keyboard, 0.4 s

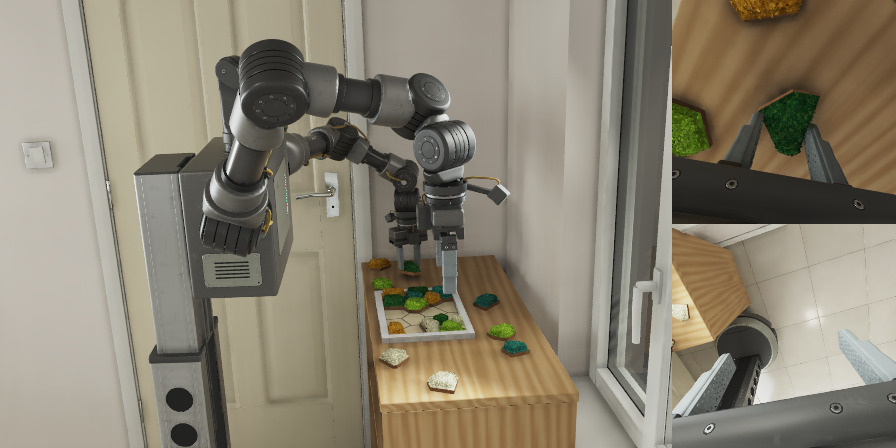R 154 462 1182, 0 100 0, -4 0 -100, 110. L 180 853 2266, 0 100 0, 92 0 38, 43. Base. Camera 895, -2 30 95, 100 5 0

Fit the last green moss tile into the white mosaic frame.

L> d9 r31 s31 e2 x11
